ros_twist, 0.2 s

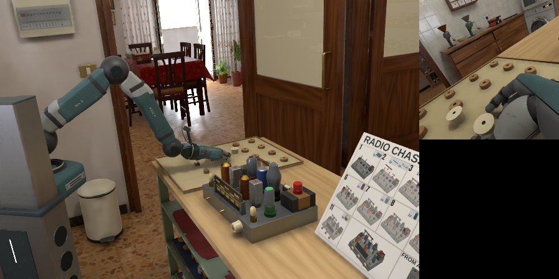R 480 -517 851, 87 -21 -44, -26 -96 -8, 26, tips 15 18 124, 15 75 125, 7 43 74. Base. Camera -973 -884 1422, 91 26 -32, 25 -97 -8

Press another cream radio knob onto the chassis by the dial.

twist: {linear: {x: -0.001, y: -0.006, z: -0.016}, angular: {x: 0.00, y: 0.00, z: 0.00}}
gripper: {position: 0.027}
thumb: {thumb_x: 0.000, thumb_y: 0.000, thumb_z: 0.000}
index: {index_x: 0.000, index_y: 0.000, index_z: 0.000}
middle: {middle_x: 0.000, middle_y: 0.000, middle_z: 0.000}
cmd_vel: {linear: {x: 0.000, y: 0.000}, angular: {z: 0.00}}
